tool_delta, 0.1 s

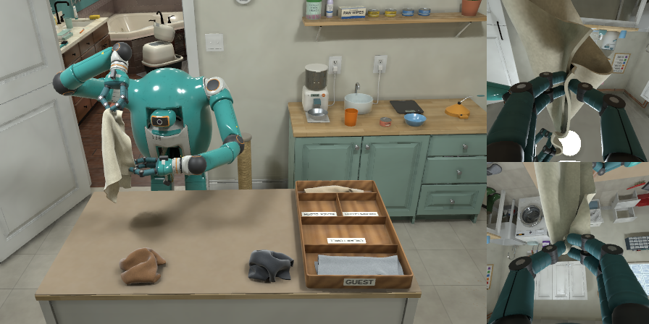R -478 577 1448, -7 65 -76, 100 0 -10, 0, tips 0 -10 143, 12 7 145, -12 6 145. L -430 797 1414, -100 0 -5, 5 0 -100, 1, tips 0 9 143, 12 -9 145, -12 -9 145. Base. Camera 1878, -2 48 87, 100 3 0

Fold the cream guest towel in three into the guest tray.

R500500500t500518491i500486494m500486493 L500500500500500500499t500482490i500514494m500514494 B500500500
